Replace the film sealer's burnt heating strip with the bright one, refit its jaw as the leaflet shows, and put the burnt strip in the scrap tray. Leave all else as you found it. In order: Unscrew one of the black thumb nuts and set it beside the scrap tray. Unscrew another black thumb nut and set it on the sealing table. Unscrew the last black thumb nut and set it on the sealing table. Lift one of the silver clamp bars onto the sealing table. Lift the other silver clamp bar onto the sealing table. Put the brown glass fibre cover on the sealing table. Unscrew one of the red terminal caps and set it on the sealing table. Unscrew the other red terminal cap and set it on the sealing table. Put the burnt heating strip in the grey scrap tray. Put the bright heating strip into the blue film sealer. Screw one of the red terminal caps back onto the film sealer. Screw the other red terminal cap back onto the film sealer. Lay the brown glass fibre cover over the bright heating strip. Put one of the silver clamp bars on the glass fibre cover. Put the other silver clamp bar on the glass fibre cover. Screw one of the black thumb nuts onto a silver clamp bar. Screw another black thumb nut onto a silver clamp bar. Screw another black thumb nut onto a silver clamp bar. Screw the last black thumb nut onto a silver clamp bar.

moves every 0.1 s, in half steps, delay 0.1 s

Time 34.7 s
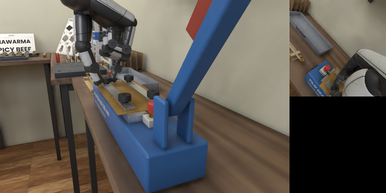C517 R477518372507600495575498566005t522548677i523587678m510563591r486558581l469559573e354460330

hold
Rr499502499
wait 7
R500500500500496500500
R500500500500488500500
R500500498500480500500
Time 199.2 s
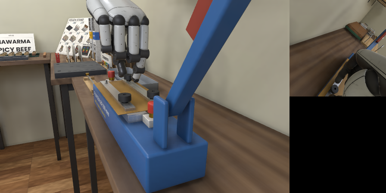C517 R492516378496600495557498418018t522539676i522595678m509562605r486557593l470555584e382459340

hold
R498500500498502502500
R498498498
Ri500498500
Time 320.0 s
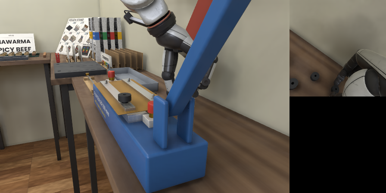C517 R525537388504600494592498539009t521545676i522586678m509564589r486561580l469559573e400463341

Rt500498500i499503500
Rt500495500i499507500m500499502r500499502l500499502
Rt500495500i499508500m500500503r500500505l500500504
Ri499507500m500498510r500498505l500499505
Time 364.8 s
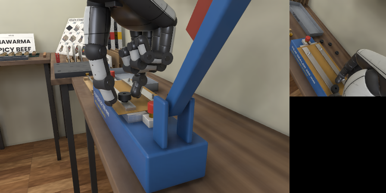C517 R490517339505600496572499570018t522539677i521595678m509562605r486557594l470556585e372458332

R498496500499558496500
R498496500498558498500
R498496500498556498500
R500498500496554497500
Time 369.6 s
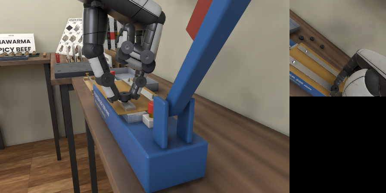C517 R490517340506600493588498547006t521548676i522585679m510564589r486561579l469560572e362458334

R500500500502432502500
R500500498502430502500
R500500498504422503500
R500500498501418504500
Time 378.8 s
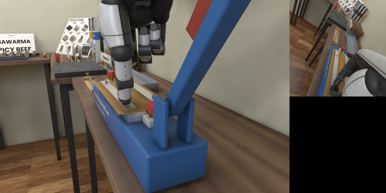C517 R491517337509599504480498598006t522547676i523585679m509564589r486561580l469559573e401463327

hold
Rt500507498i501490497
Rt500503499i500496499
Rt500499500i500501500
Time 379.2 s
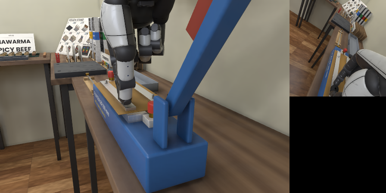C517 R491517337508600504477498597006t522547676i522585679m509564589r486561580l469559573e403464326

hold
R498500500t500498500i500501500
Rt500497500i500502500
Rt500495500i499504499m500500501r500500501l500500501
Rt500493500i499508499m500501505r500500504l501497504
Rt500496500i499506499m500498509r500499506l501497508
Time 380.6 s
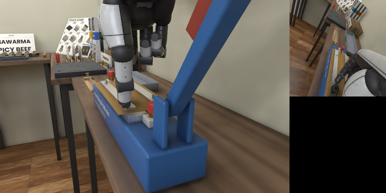C517 R491517337507600502490498599018t521539676i522595678m509562605r486556593l470556582e400463327

R498496500500586498500
R498496500501586496500
R498496500499580494500
R498496502499574494500
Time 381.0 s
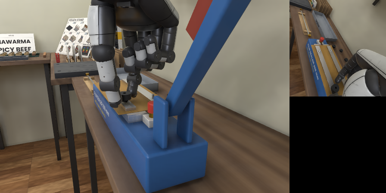C517 R490517338505600498548499588018t521539676i522595678m509562605r486557594l470556584e381459330

R498496502499572496500
R498496502499564496500
R498496502499560496500
R498498502498556498500
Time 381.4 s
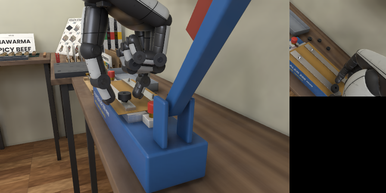C517 R490517339504600495586499551018t521539676i522595678m509562605r486557594l470556584e365458333

R498498502498554498500
R500498502498556498500
R500496502496556497500
R502498502496556497500
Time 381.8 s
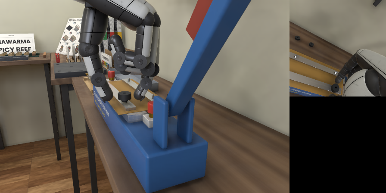C517 R491517340502600494599499512018t521539676i522595678m509562605r486557594l470556584e357459333

R502498500498556500500
R500498500498558500500
R500498500498560500500
R502498500498570500500
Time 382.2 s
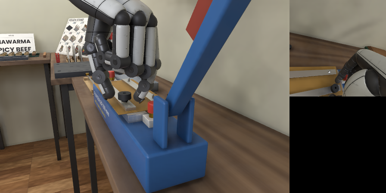C517 R491517341499600493595499469018t521539676i522595678m509562605r486557594l470556584e357459330

R502498500498584502500
R502498500498590502500
R502500502498590502500
R502500502497574504500
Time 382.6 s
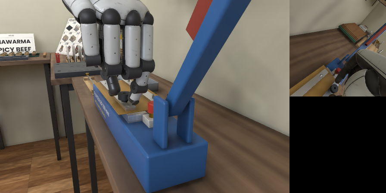C517 R493516341496600495561498421018t521539676i522595678m509562605r486557594l470556584e369458332

R502502502497556504500
R500502500499530504500
hold
hold
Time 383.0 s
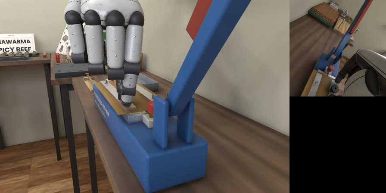C517 R494517341494600496523498403018t521539676i522595678m509562605r486557594l470556584e382459336

Rt500501500i500498500
Rt500504500i500495500
hold
Rt500503500i500495500
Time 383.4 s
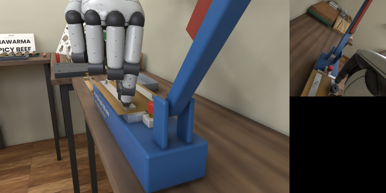C517 R494517341493600496523498403015t522541676i522593678m509562605r486557594l470556584e383459336

Rt500503500i500495500
Ri500495500
Rt499503500i500495500
Rt500503500i500500499
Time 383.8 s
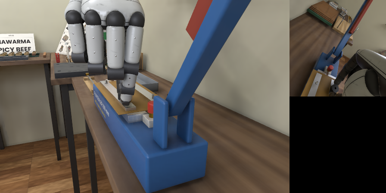C517 R494517341493600496523498403008t522545676i522587678m509562605r486557594l470556584e383459336

Rt500503500i500500499
Rt500501500i501495499
Rt500504499i501491499m500500498r500500498l501500499
Rt501507498i502487497m500499495r500500496l501501496
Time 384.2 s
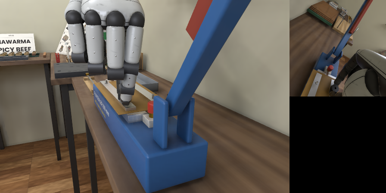C517 R494517341493600496523498403007t521547677i522587678m509562605r486557594l470556584e383459336

Rt501508497r500500496
R498498500500484500500m500500495r500500496l501501496
R498498500500462500500m500500495r500500496l501501497
R498498500500436500500m500500496r500500496l500501497
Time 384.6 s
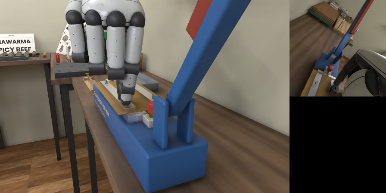C517 R494517340493600496528498404005t522547676i522585678m509562600r486557589l470557580e381459336

R498498502500418498500m500500496r500501496l500500497
R496498501502412498500m500500496r500501496l500501497
R498498502502410498500
R498498502503420496500m500500496r499501497l500501497
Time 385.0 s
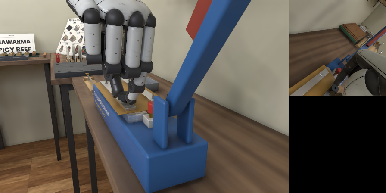C517 R493517341495600492574499433005t522547676i522585678m509562594r487557584l470558576e366458331

R496498499503434496500
R496498499503440496500m500501497r499502498l500501498
R496498499503442496500
R496498499502444498500
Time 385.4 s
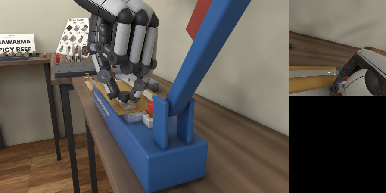C517 R492517341499600491598499481005t522547676i522585679m509562590r486559581l469559573e357459331

R496498499502446498500m500501499r500502499
R496498499502446498500
R496498499502444500500
R496498499502444500500
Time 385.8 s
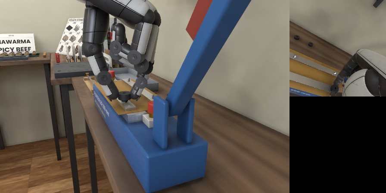C517 R491517340504600491598498522006t522548675i522586679m509564589r486561580l469560572e358459333

R496498499504444501500t500506499
R498498500504438501500
R498498500502434500500t501506499
R498498500502430502500i502488496
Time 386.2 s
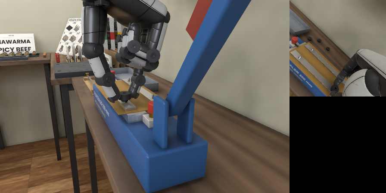C517 R490517339507600494579498562006t521548676i522585679m509564589r486561580l469560572e367458333

R498500500502422502500
R500500500501418504500
R498500498501414504500
R498500498501416504500
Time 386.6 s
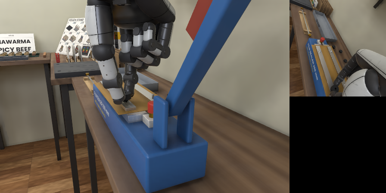C517 R490517338510600498533498594006t521547676i523585678m509564589r486561580l469560572e384459330

R498498498501430504500
R498498498499450506500
R498498498499472504500t502508498i501489497
hold
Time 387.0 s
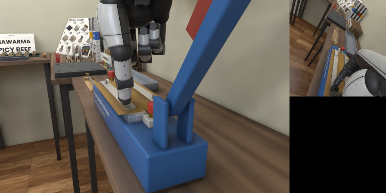C517 R491516337509599503485498599006t521547676i523585678m509564589r486561580l469560572e401463327

hold
R498500500
Rt501506498i501492498
Rt500502499i500497499
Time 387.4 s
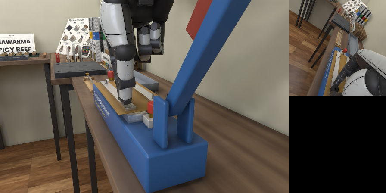C517 R491516337508600504477498597006t521547676i522584678m509564589r486561580l469560572e403464326

Rt500499500i500501500
Rt500499500i500501500
Rt500498500i500502500
Rt500497500i499502500
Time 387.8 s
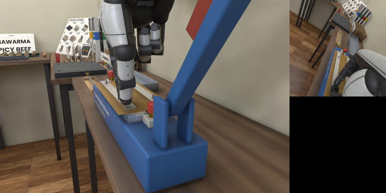C517 R491516337508600504477498597008t521545676i522586679m509564589r486561580l469560572e403464326

Rt500495500i499507499m500499502r500499502l500499502
Rt500495500m500500503r500500505l500500504
Ri500505500m500498510r500498505l500498504
Rm500499506r500495506l501497508
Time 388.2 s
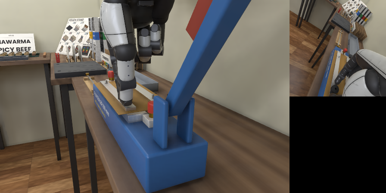C517 R491516337507600504477498597016t521540676i521592678m510563591r486560582l469559574e403464326

Rm499499510r500497506
Rm499500507r500498505l500500504
R500498500500504500500m499500507r500500503l500500502
R500500500500520500500r500500503l501500502
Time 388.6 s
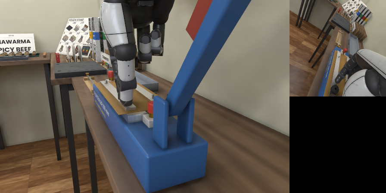C517 R491516337507600504477498597018t521539676i522595678m509561602r486556590l469556582e403464326

R498500500500538500500
R498498502500562500500r500501502l501499501
R498496502500580498500
R498496502501586496500
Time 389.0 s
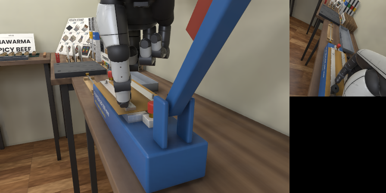C517 R491517338506600501505499600018t521539676i522595678m509561605r486556593l470556584e396461327

R496496499499586496500
R498496500499580496500
R498496502499574494500
R498498502499568494500
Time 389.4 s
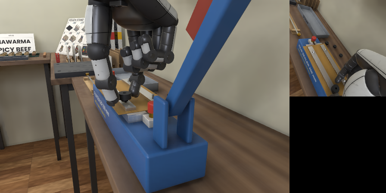C517 R490517339505600496563500578018t521539676i522595678m509561605r486557594l470555584e376458331

R500496502499564496500
R500498500499558496500
R500498500498556498500
R498498502498556498500
